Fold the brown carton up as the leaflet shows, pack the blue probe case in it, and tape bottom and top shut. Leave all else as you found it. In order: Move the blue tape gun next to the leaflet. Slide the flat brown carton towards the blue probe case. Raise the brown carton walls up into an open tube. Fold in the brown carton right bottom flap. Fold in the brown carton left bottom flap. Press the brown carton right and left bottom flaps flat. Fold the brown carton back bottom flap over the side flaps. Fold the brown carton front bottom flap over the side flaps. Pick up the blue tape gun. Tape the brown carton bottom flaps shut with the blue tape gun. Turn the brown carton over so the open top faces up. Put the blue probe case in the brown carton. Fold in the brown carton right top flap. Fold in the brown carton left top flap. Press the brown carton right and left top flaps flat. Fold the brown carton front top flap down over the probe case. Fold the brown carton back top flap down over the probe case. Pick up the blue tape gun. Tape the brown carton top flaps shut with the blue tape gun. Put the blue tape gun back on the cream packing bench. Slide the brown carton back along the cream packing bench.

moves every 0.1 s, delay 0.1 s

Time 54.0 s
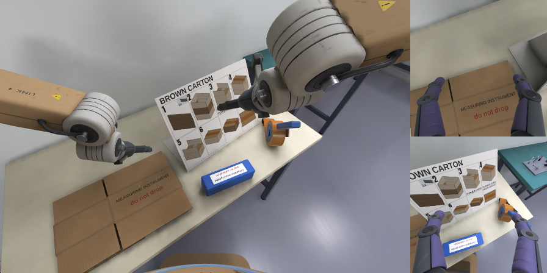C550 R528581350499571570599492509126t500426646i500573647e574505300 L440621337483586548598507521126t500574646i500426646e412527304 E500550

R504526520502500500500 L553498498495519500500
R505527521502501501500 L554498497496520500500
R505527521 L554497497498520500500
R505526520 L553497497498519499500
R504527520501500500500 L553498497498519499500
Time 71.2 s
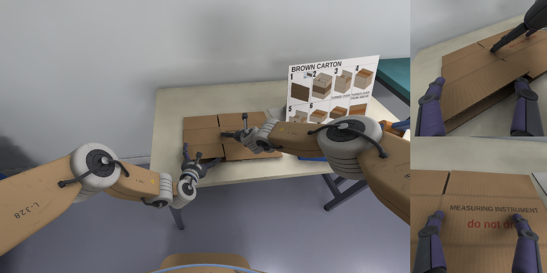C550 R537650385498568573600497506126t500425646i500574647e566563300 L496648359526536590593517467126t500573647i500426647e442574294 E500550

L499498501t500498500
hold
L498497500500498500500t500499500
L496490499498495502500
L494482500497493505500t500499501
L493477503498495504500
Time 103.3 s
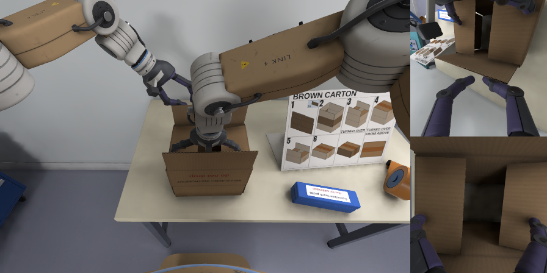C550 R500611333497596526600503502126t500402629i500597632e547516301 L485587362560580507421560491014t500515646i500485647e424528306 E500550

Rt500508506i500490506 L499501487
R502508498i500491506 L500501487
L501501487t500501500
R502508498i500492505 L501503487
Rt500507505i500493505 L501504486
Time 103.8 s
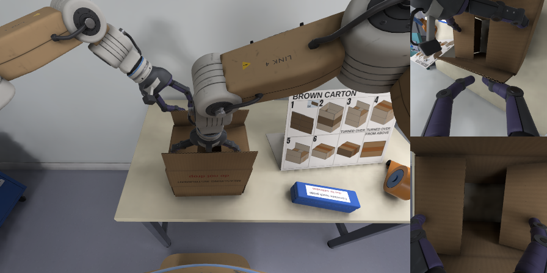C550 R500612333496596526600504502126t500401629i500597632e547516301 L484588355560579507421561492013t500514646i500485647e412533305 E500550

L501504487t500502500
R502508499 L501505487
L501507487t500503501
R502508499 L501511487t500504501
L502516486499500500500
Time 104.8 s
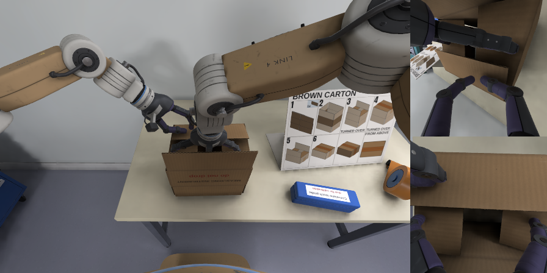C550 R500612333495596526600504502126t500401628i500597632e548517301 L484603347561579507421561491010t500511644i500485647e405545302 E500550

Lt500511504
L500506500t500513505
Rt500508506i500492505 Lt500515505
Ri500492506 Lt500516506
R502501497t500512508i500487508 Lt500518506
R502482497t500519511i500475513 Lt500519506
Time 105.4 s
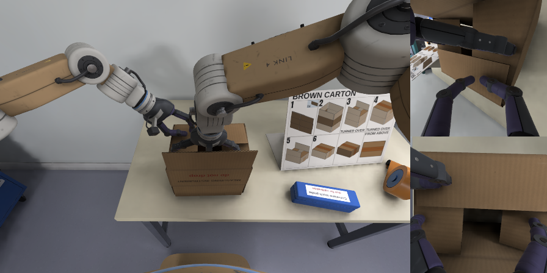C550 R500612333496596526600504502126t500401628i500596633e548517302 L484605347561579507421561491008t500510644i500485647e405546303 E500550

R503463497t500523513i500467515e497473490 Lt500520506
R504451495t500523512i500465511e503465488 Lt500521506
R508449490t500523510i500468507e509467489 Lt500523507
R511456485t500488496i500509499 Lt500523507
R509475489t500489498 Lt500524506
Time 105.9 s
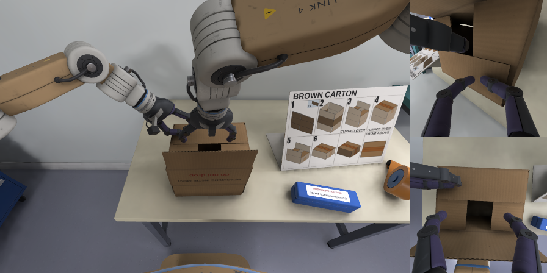C550 R502591330498596527600501503102t500434647i500553649e550503297 L484604347561579508422561491010t500511644i500485647e406545302 E500550

R504492496t500491498 Lt500524506
Rt500503503 Lt500524506
hold
L500499499500500500500t500525506
hold
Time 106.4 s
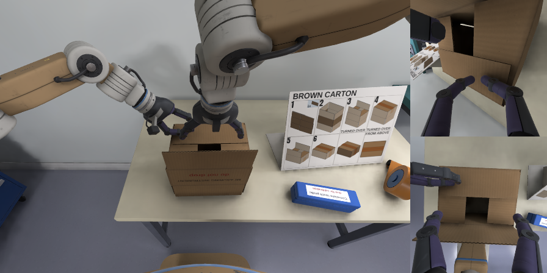C550 R504587328498597526600501503126t500423645i500575646e553499295 L485603347561579508422562492011t500513645i500485647e405545302 E500550

L500502499t500522504
Lt500519503
Lt500518503
R503496497 L497508499t500517503
R507488493500500499500 L494515499499500503500t500515503
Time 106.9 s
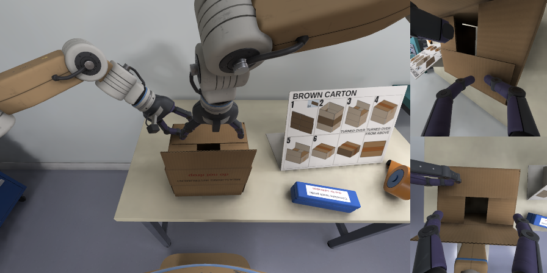C550 R504587328498597526600501503126t500424645i500575646e552499295 L485602347562578508422562492016t500518646i500485647e405545302 E500550

R510484483 L492518500
R512484469502501499500 L494515499499499503500t500519505
R512489459503501500500 Lt500523507
R510499458503500500500 Lt500526508
R506511469502500499500 Lt500527508
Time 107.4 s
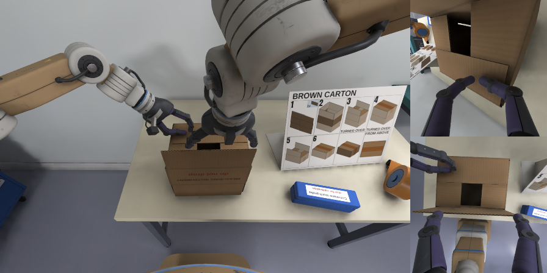C550 R509581314499595530600501502126t500424645i500575646e558492293 L483605348560580508421560491006t500508642i500485647e405545302 E500550

R502521493 Lt500529508
R500522509 Lt500530508
R499512516 Lt500531508
R499503516 Lt500532508
R500501513 Lt500533508
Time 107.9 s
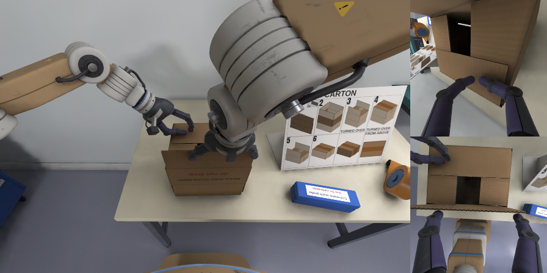C550 R510589315500595531600500502126t500424645i500575646e556497295 L483605348560580508421560491007t500508642i500485647e405545302 E500550

R500501511 Lt500535508
R500503511 Lt500535508
R500504512t500501500 Lt500536508
R499505512 Lt500537508
R499507513
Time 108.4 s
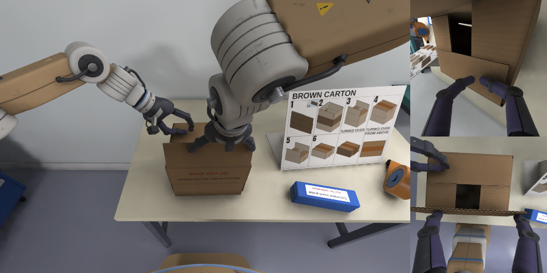C550 R510591321499595530600500503126t500423645i500576646e557499297 L483605349560580508421561491008t500510643i500485647e405545303 E500550

R499511514t500502500i500499500 Lt500537507
R499515514 Lt500538507
R499520514t500503501
R499525512i500498501
R500527507t500504502i500497501 Lt500539507
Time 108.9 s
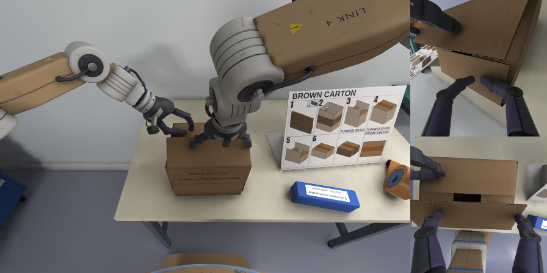C550 R509598328499595531600500502126t500422644i500577645e556504299 L484604349560579508421561492009t500510644i500485647e405545303 E500550

R500523503t500504502i500497502
R500513500t500505502i500496502 Lt500540507
Lt500541506
hold
R499501498500500500500i500496502 Lt500541506
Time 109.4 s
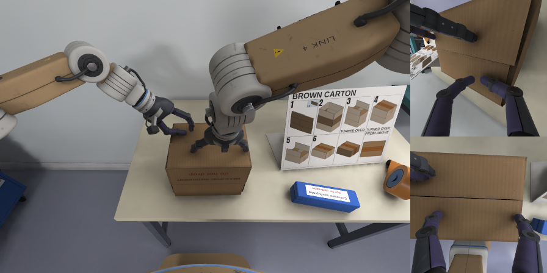C550 R510605330499595531600500502126t500423644i500577645e555510301 L484604348560579508421561491009t500511644i500485647e405545303 E500550

R499494497t500513502i500487501 L495505499t500551502i500490500
R500479496t500513502e502483494 L495490500t500560499i500478500
R500466495t500513501i500494501 L495477501t500566494i500467500
R498461494t500509500i500506500 L497470501499500501500t500567486i500462500
R499460494 L499466501t500550485
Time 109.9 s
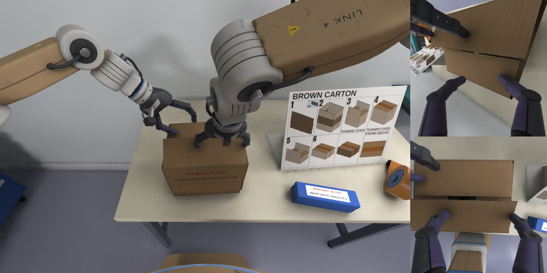C550 R510595329499595531600500502114t500437646i500568646e556504299 L483596349559580508420560491080t500558645i500462647e406541303 E500550

R501460494t500505500 L501462502t500522491i500483499
R501468494t500504500 L502468501t500482508e506476501
R501482496t500505500 L502482499t500472512
Rt500504500 L501494499t500473510
Lt500485504
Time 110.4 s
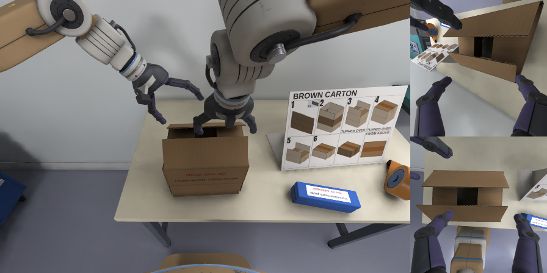C550 R510580327499595531600500502115t500445646i500577646e559494293 L483582350559580507420559490116t500571644i500439647e407530303 E500550

Rt500502500
hold
hold
R502500498t500496500i500497501 L502499499
Rt500499501i500483505 L502499500
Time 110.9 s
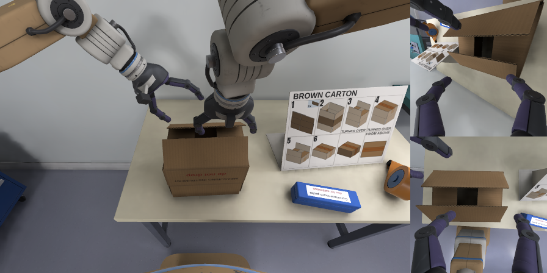C550 R510580327499595531600500502112t500448646i500577646e559494293 L483582350559580507420560490106t500561646i500439647e408530303 E500550

Rt500494500i500495501
Rt500504500i500489500
Rt500504499i500494498
Ri500492498
R501498498t500503499i500491499 L501498498
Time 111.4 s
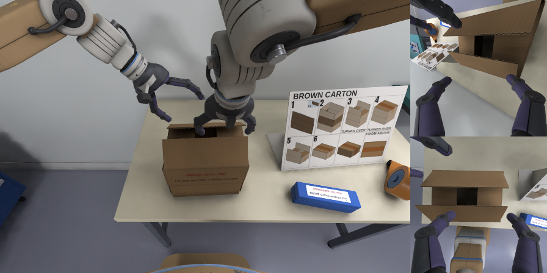C550 R510581327499595531600500502096t500449646i500562647e559494293 L483582350559580507420560490106t500561646i500439647e408530303 E500550

R501493498t500503500i500489500e500499503 L501493498e504498501
R501486499t500503500i500488500e501494505 L501485498e505493501
R500479499t500505500i500488500e501489505 L501479498e506486501
R501474498t500505500i500488500e501486503 L500475498e507482501
R501474498t500506500i500488500e501485503 L500475498e506482501
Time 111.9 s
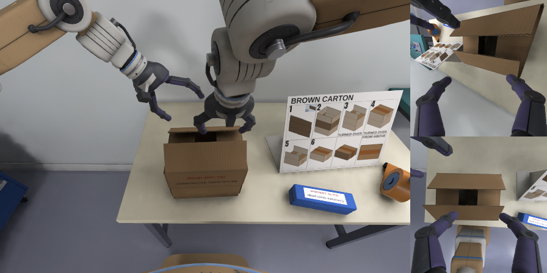C550 R510579327499595531600500502073t500455646i500544647e560496294 L483581350559580507420560490106t500561646i500439647e409532304 E500550

R501477499t500506500i500489500e500485503 L501477498e506481501
R501479499t500506500i500495500e500485503 L501479499e505482501
R501480498i500495500e500486503 L501479498e505482501
R501481498t500505500e500487503 L501480498e505483501
R501481499t500505500e500487503 L501481498e505484501
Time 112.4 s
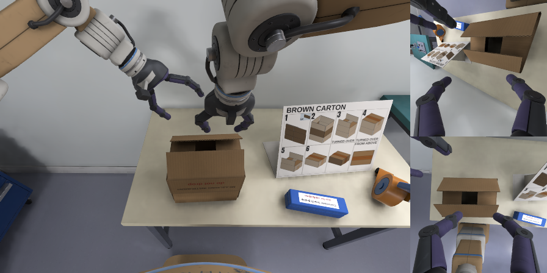C550 R510579327499595531600500502056t500462646i500535647e560498296 L483580351559580507420560490106t500561646i500439647e410534304 E500550

R501482499t500507499i500490498e500488504 L501482498e505485501
R501487498t500514497i500478494e499492506 L501487498e504488501
R501494498t500501500i500501500e500499505 L501494498e504495501
Rt500497501
hold
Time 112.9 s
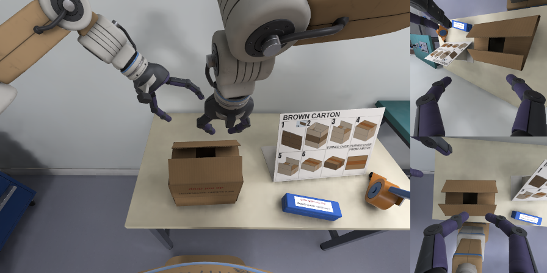C550 R510581327499595531600500502035t500472645i500523645e560501298 L483583351559580507420560490106t500561646i500439647e411536304 E500550

hold
hold
R522507497502510502500e515496499 L506502489498497498500
R544515495504520504500e529490497 L512507481495495497500e491511497
R554519493504524504500e532490496 L515509477494494496500e489510496
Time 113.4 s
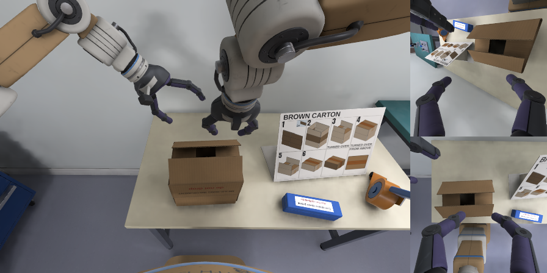C550 R519584326501594534599503488049t500467646i500532646e567499297 L486584347561579507422561485106t500561646i500439647e410539303 E500550

R554518493503524504500e528492495 L515508477495494496500e490510496
R553518494503524504500e528497496 L514509477494494496500e491511496
R552518494504524504500e529505500 L513508478494494496500e493510496
R552519494504524504500e530511502 L513509478494494496500e495514496
R551518494504523504500 L513509478494494495500e496516496
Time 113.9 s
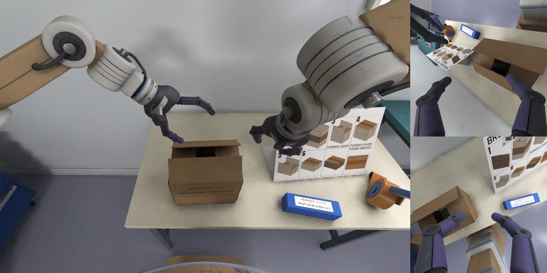C550 R545594324509592538586512450049t500467646i500533646e580498296 L492589337565576506428563471106t500561646i500439647e405544302 E500550

R552519494505524505500 L513510478494494495500e497517496
R551518494506523505500 L513508478495495496500e499517496
R552519493507523505500 L513508477494494496500
R551518494507522505500 L513509478494494496500
R551518494507522505500 L513509478494494496500
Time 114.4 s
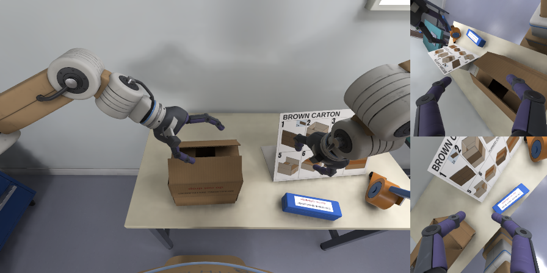C550 R576606321518589542551528419049t500467646i500533646e603509292 L500595324570571506439565455106t500561646i500439647e403555299 E500550

R552518494508523505500 L513509478495494495500
R550518494508523505500 L513509478495494496500
R549518494508522506500e546535466 L513508478494494496500
R549518495508521506500e549543452 L512508479494494496500
R552519494510522507500e546544442 L512509478495494496500
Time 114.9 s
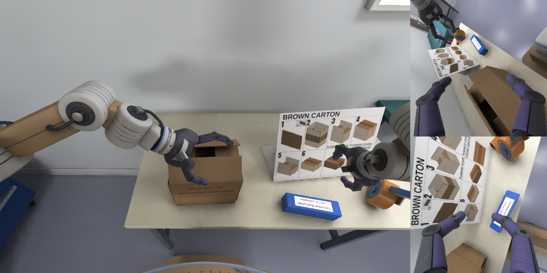C550 R604617319526586545509544411049t500467646i500533646e628526275 L507601313575566507450563441106t500561646i500439647e404565295 E500550

R551518493511521507500e534532439 L512509478495494496500
R551517494511521506500e524524443 L512509478494494495500
R550517495511521506500e516517451 L511509478494494495500
R550516495511520507500 L511509479495494496500
R549516496512520507500 L512509479495494496500
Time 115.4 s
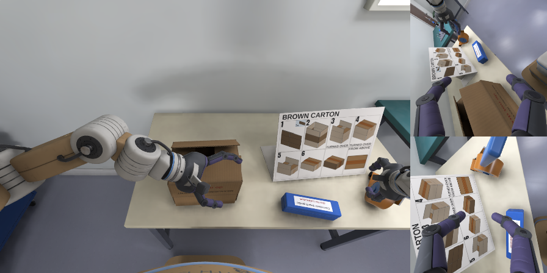C550 R630627316534581547472557423049t500467646i500533646e639537251 L514606303578562509461560430106t500561646i500439647e405573292 E500550

R547515497511519506500 L511508480495494496500
R529508498508511504500 L507505486
R507500500 L501501495499499499500
R498498501
hold
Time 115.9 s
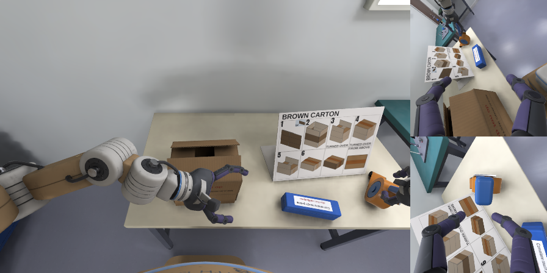C550 R646633315539578549452563439049t500467646i500533646e640539242 L518609297580559511468557424106t500561646i500439647e408580287 E500550

hold
hold
R498498500
R496498501 L498499500
hold
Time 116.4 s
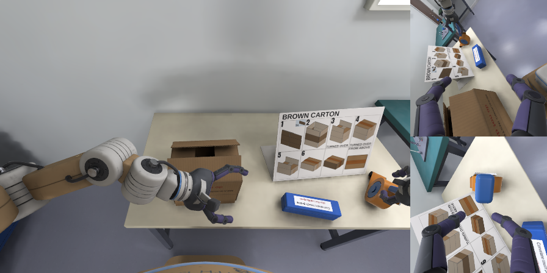C550 R646633316539578550452563439049t500467646i500533646e640539242 L518609297580559511468557424106t500561646i500439647e408580287 E500550

hold
hold
R510502492t500503500i500497500
R521506486501500499500t500505500i500495500
R523507487
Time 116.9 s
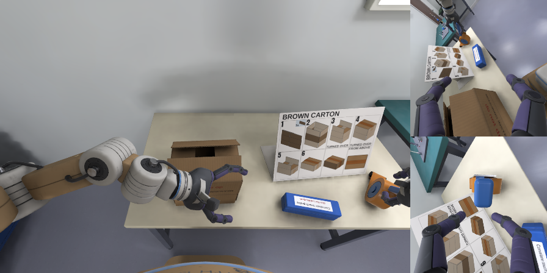C550 R649634314539577550452563439047t500468646i500532646e641539241 L518609297580559511468557424106t500561646i500439647e408580287 E500550

R520506490
R516506493t500508498i500488497
R513506496t500503499i500496499
R509507500t500507499i500490498
R506506504t500497501i500505502
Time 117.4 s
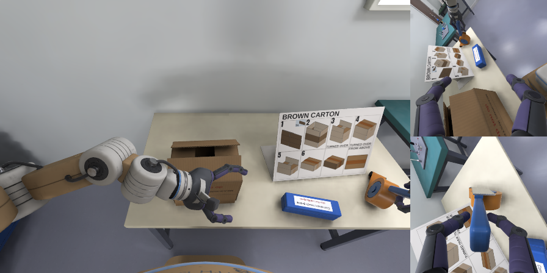C550 R659639311539577550453564439029t500476645i500522645e641540239 L517609297580559511468557424106t500561646i500439647e407580287 E500550

R503504502t500496501
R500500500
hold
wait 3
R499498498
R500498498
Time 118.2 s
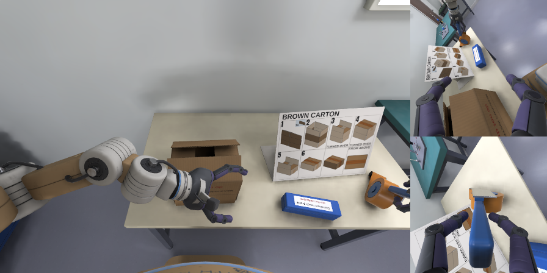C550 R660640312539577550453564439038t500472646i500527647e640541241 L517609297580559511468557424106t500561646i500439647e407580287 E500550

hold
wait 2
Rt500504500i500495500
hold
Rt500504500i500494500
Rt500504500i500494500
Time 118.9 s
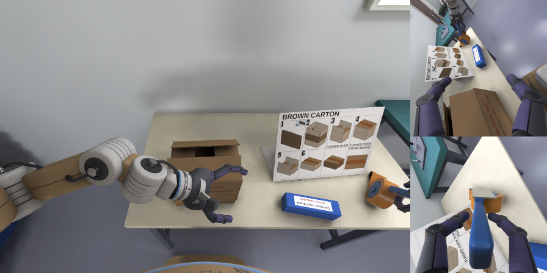C550 R660640312539577550453564439032t500475646i500524647e640541241 L517609297580559511468557424106t500561646i500439647e407580287 E500550

Rt500504500i500495500
Rt500504500i500494500
Rt500504501i500498500
Rt500504500i500500499
Rt500505500i500500499
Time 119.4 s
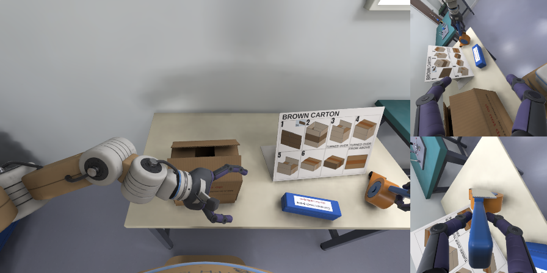C550 R660640312539577550453564439021t500481646i500518647e640541241 L517609297580559511468557424106t500561646i500439647e407580287 E500550

Rt500504499i500492498
Rt500512495i500478492
Rt500519491i500467484
Rt500523488i500465481
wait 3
Rt500522489i500465481
hold
R498497498
hold
R499497499
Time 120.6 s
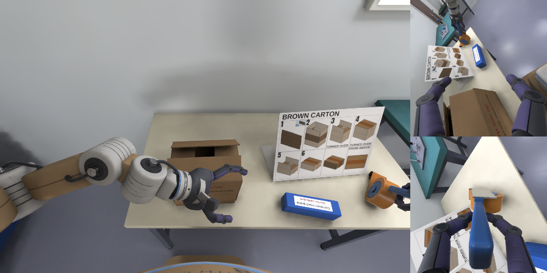C550 R660640312539577550453564439015t500484645i500516646e640540241 L517609297580559511468557424106t500561646i500439647e407580287 E500550

hold
R499494499
R498481498
R497466497
R497459497
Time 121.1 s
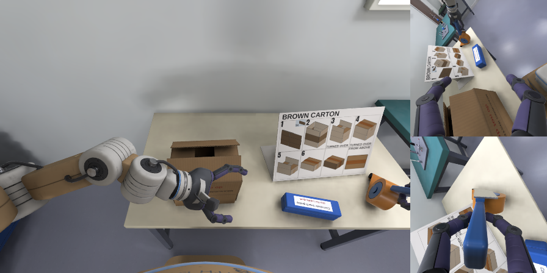C550 R659636311539577550453564439015t500484646i500516646e640540238 L517609297580559511468557424106t500561646i500439647e407580287 E500550

R495457499
R489457507498503502500
R483460515495507505500i500467482
R476460525493510508500
R472461531491513509500
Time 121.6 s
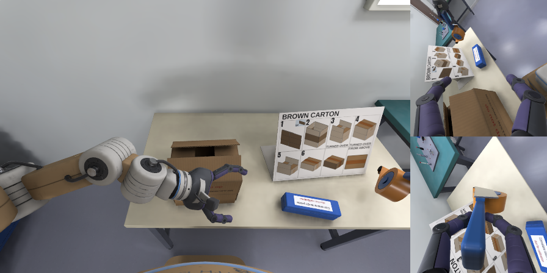C550 R654615315538581544446558439015t500484646i500516646e641536233 L517609298580559511468557424106t500561646i500439647e407580287 E500550

R472463531490514509500
R472467528490513509500
R471467527490512510500e475468560
R469462531491513511500e465452560 L499498497
R467456529492515511500e458449553
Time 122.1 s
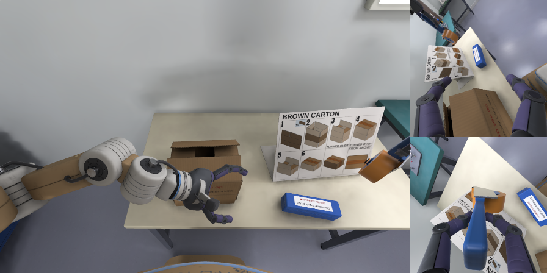C550 R639598331528594521423535446015t500484646i500516646e634528263 L517609297580559511468557424106t500561646i500439647e407580287 E500550

R462458521493515511500e456456542
R458460510494514512500e460462529
R456463499495513513500e467466516
R454464494495513514500e471470509
R454466492495513515500e476477506
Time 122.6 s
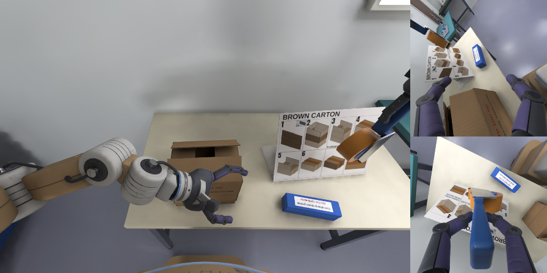C550 R615576337506600503405507469015t500484646i500516646e613501281 L518609297580559511468557424106t500561646i500439647e408580286 E500550

R454467492496514515500e480481505
R454468493496513515500e482483502
R454468492497513515500e487484497
R453466492498513516500e493484491
R454467491499513517500e502487486
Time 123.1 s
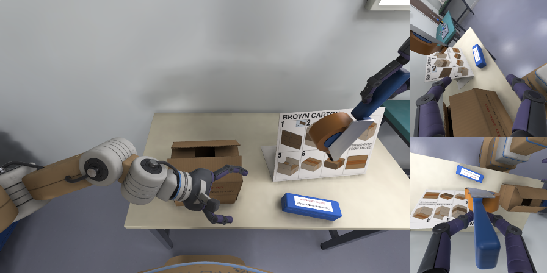C550 R593561335482598500402482492015t500485645i500517647e607493280 L518609297580559511468557424106t500561646i500439647e408580286 E500550

R457470491500513516500i500464481e509493485
R459475486500513516500e521504482
R460480478501513517500e535516478
R472492468502513517500t500520490i500463479e548531470
R487507459503513517500
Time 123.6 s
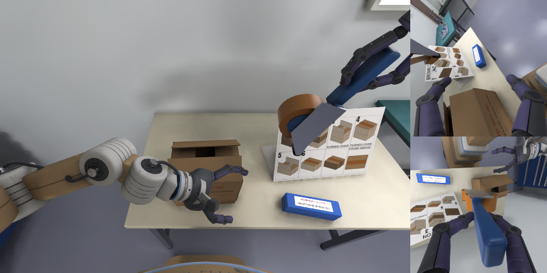C550 R571548327457590508411456515015t500486645i500517648e616492269 L518609297580559511468557424106t500561646i500439647e408581286 E500550

R497518453504513517500
R501522449505513516500
R499516461504510512500
R497506481
R497499497
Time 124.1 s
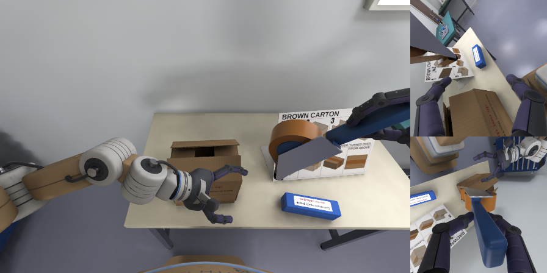C550 R569557307441576525429435529015t500485645i500517648e638521246 L517609297580559511468557425106t500561646i500439647e407580287 E500550

hold
R499498499500500502500
R500498497501500502500
B500500501
B502500510
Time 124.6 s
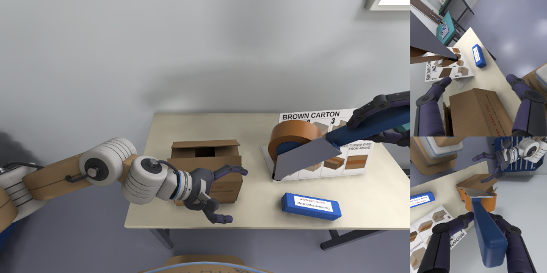C550 R569557306440576525430435529015t500485645i500517648e639522245 L518609297580559511468557424106t500561646i500439647e408580287 E500550

B505500525
B508501540
B511501553
B513501562
B513501567
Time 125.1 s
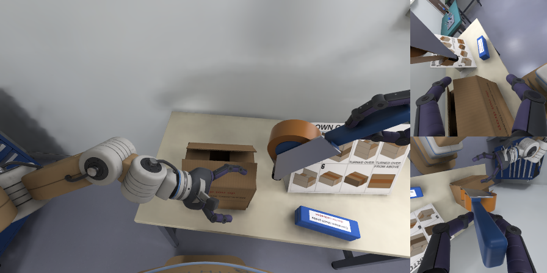C550 R569557307440576525430435529015t500485645i500517648e639522245 L517609297580559511468557424106t500561646i500439647e407580287 E500550

B513502569
B513502564
R498497498501500501500 B511501555
B509500543
R500497497t500520491i500463478 B506500528
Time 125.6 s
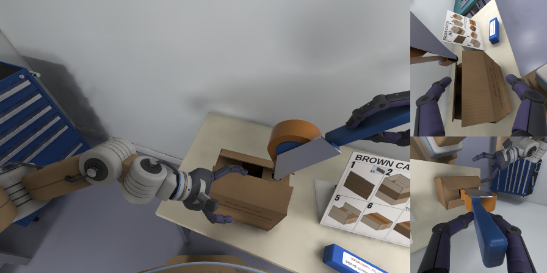C550 R569557306440576525430435529015t500485645i500517648e640522242 L518609297580559511468557424106t500561646i500439647e409580287 E500550

B502500513
hold
hold
hold
hold
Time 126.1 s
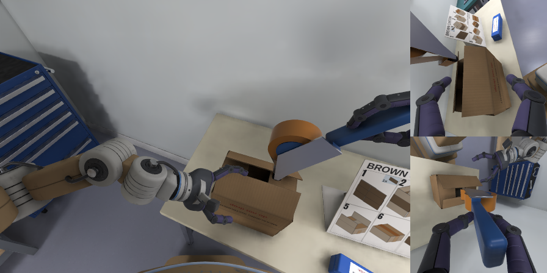C550 R569557306439575525430434529015t500485645i500517648e639523245 L518609297580559511468557425106t500561646i500439647e408581287 E500550

R478496509499500498500
R458495517498499496500
R449495520497499495500
R449495519497499496500 L499499499
R450495519497499496500e461466543 L505499501497496499500
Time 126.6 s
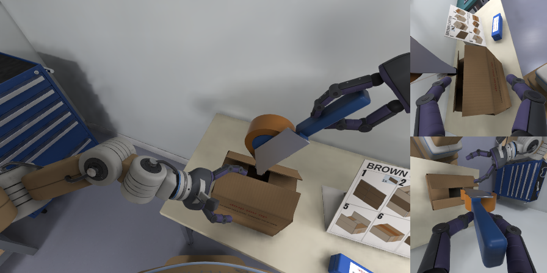C550 R549557315446582520424442531015t500485645i500517648e629505263 L518609297580559511468557424106t500561646i500439647e408581287 E500550

R451495519497499496500e455469541 L511500505493491497500
R450497519498499496500 L519501511488485494500
R449500519498500495500 L525501515484479492500
R451505518497500493500 L528501517482476492500
R451509517497500492500 L529501518481476492500
